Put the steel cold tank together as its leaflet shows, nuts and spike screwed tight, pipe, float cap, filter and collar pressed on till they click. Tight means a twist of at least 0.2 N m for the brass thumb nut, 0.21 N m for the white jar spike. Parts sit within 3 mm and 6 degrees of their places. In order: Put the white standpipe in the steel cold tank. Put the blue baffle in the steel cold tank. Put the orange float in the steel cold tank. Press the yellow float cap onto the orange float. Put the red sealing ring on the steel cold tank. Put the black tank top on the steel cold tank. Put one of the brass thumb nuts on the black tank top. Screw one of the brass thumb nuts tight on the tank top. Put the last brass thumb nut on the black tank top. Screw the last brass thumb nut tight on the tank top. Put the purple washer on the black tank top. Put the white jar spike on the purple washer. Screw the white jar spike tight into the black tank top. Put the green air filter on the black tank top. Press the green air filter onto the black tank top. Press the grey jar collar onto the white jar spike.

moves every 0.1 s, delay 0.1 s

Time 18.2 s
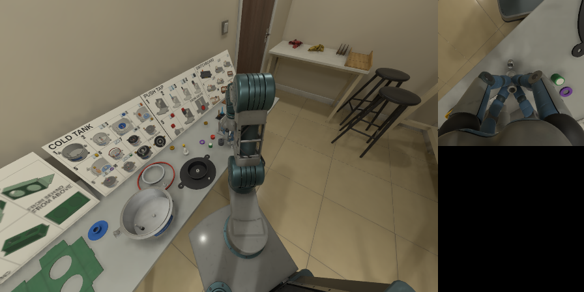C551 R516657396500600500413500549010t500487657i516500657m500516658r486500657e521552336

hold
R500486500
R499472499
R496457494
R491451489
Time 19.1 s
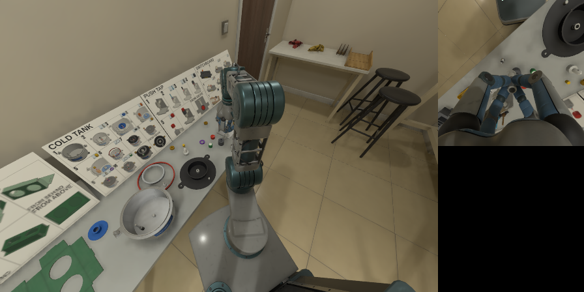C551 R508630387500600501411500546010t500487657i515500657m500516658r486500657e520548319

R465486454499490500500
R464490453499490500500t500523486r533500476
R464495453499490500500
R463498454499490500500
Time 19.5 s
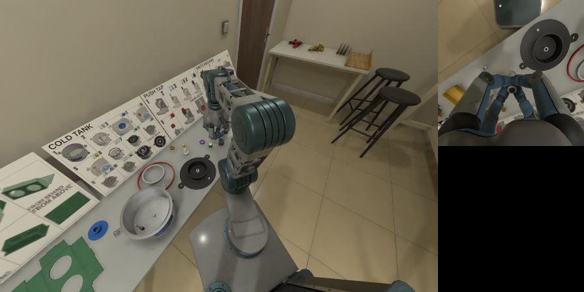C551 R494624368500600501406500534010t500487657i516500657m500516658r486500657e520550303

R462499454498490500500
R462498454499490500500
R463497454499490500500
R463497454499491501500
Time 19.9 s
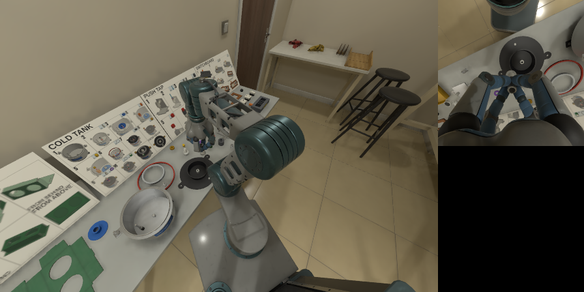C551 R479624349500600501402500520010t500487657i516500657m500516658r486500657e522553292

R463498454499491501500
R463498454499490500500
R464499453499490500500
R463499454499490500500
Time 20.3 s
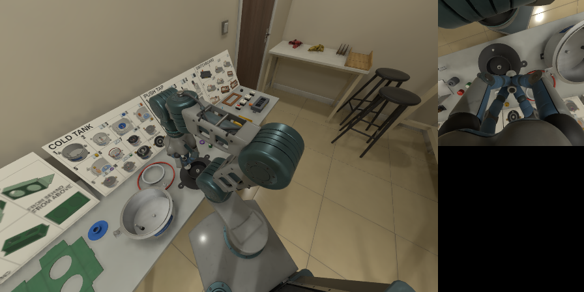C551 R464622330500600501400500507010t500487657i516500657m500516658r486500657e524556289

R463500453499490500500e485498498
R463503453499490500500
R463507454499490501500
R464512456499490501500
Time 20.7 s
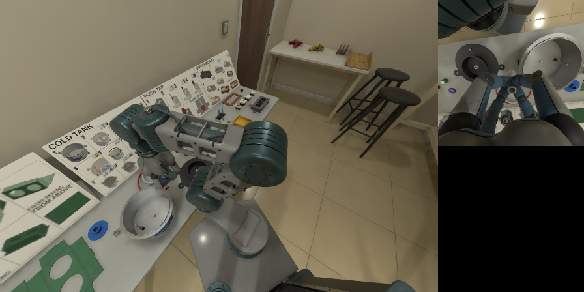C551 R449623311501600501400501493010t500487657i515500657m500516658r486500657e519555290

R467521458499492500500
R470531461499494500500t500522487i467501477m500464474r533501476
R477540470499496501500
R485543479
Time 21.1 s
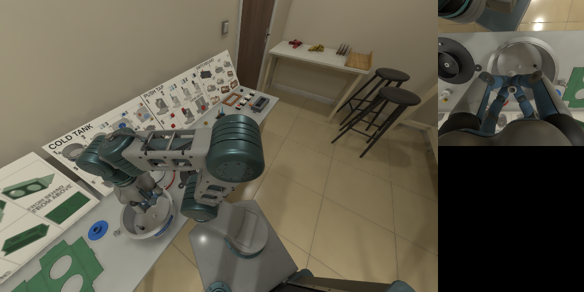C551 R436633294501600500402501483010t500487657i515500657m500516658r486500657e507552290

R492536489
R496526495
R499514499
hold
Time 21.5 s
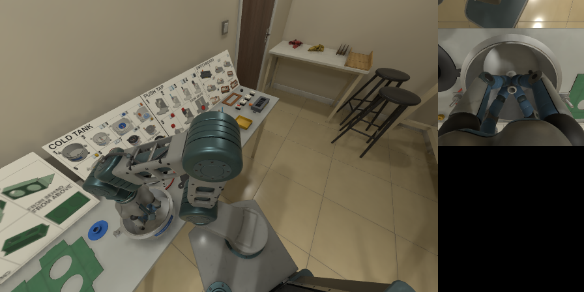C551 R432647290500600500402500482010t500487657i515500657m500516658r486500657e497550289

hold
R500500500
hold
R500502500
R500505501i467501477r533501476
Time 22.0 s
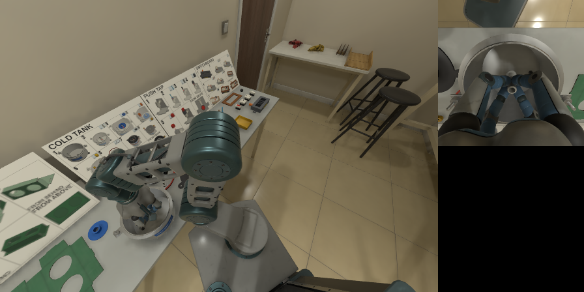C551 R432647290500600500402500482010t500487657i515500657m500516658r486500657e497550289

R499508502i467501477r533501476
R499509501t500521487i467501477r533501476
R500509500i467501476r533501475
R500508500i467501476r533501475
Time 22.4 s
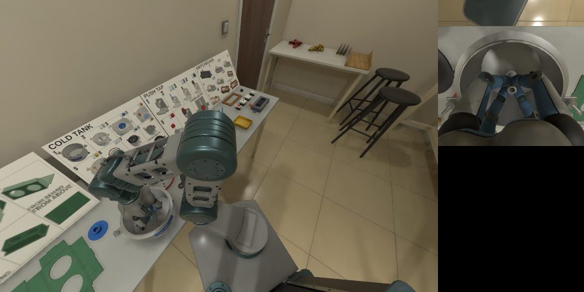C551 R432649290500600500402500482010t500487657i515500657m500516658r486500657e495549289

R500509501i467501476r533501475
R500509501i467501477r533501476
R500508500i467501476r533501476
R499508500t500523486i467500477m500465476r532500477
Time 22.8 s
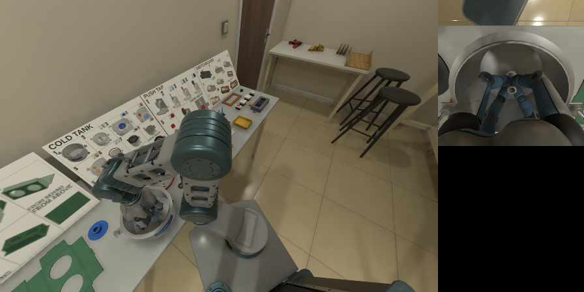C551 R432653291500600500402500482010t500487657i515500657m500516657r486500657e493549289

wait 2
Rt500512494i482500490m500481490r518500490
Rt500499500i501500500m500499500r501500500
Rt500498500i502500500m500502500r498500500
Rt500496500i504500500m500504500r496500500
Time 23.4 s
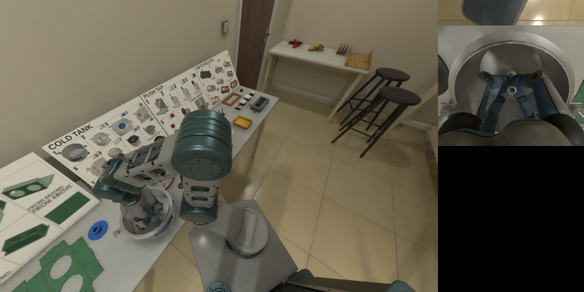C551 R432653290499600500402499482013t500485657i517500657m500517658r485500657e493549289

Rt500490500i510500500m500510500r490500500
Rt500482500i518500500m500519500r481500500
Rt500480500i520500500m500519499r480500500
Rt500489500i509500500m500508500r490500500
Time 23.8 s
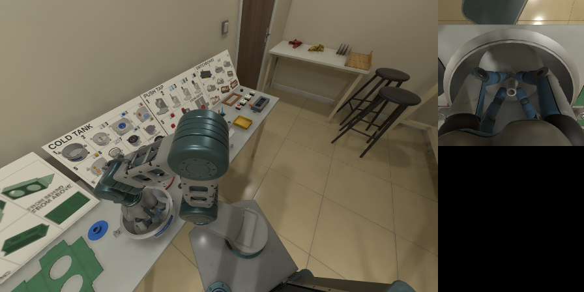C551 R432654290500600500402500482038t500472657i529500657m500529658r473500657e492549289

Rt500499500i501500500m500501500r498500500
Ri496500500m500497500
Rt500503500r502500500
hold
Rm500499500
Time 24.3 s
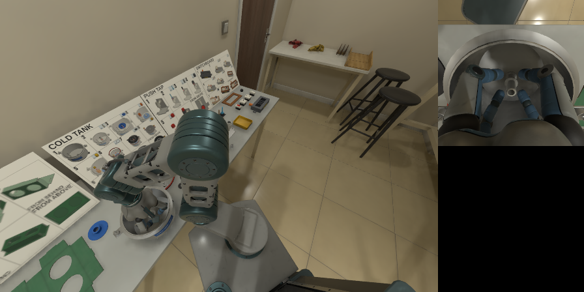C551 R432654290500600500402500482046t500468657i532500657m500533657r467500657e492549289

hold
R500494501
R500483501
R498469500
R495458499
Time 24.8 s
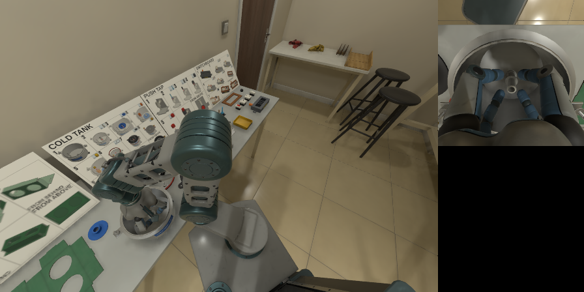C551 R432651291500600500402500482045t500468657i532500657m500532657r468500657e494549289

R487455497
R475458495
R463470492
R454486490
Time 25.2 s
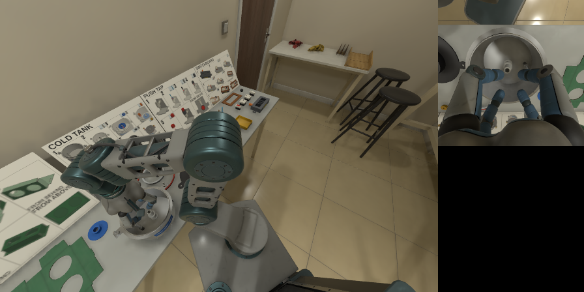C551 R426634289499600500402499482045t500468657i532500657m500532657r468500657e496549289

R448499489
R446508488500501500500
R447514488
R449518488
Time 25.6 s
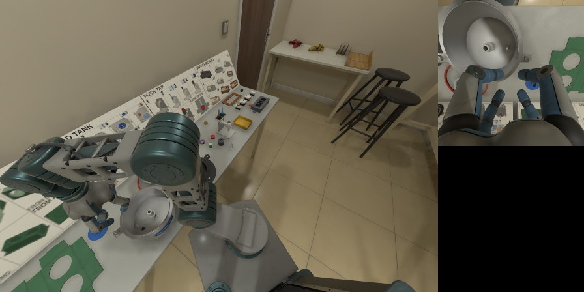C551 R406631285501600500402501482045t500468657i532500657m500532657r468500657e476549286

R451522488
R454527488
R460532490
R469536494
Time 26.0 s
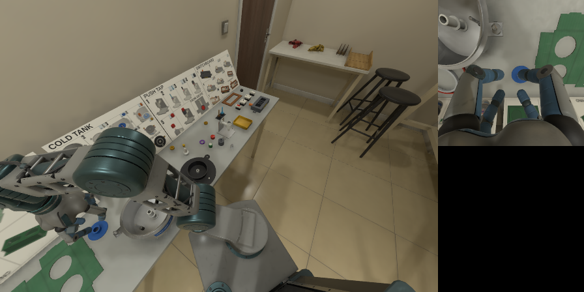C551 R386640280501600500402501482045t500468657i532500657m500532657r468500657e455555283

R479534496
R489527497
R495517498
R499508500
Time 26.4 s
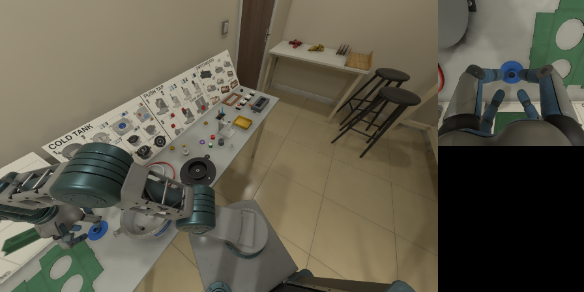C551 R377652278501600500402501482045t500468657i532500657m500532657r468500657e444561281

hold
hold
hold
R500512499
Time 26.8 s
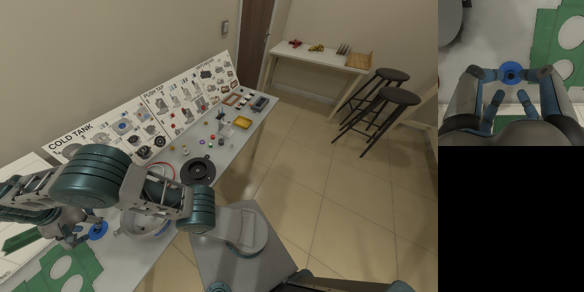C551 R376655278500600500402500482045t500468657i532500657m500532657r468500657e443562281

R500522499
R500525500
R500520500
R501511500
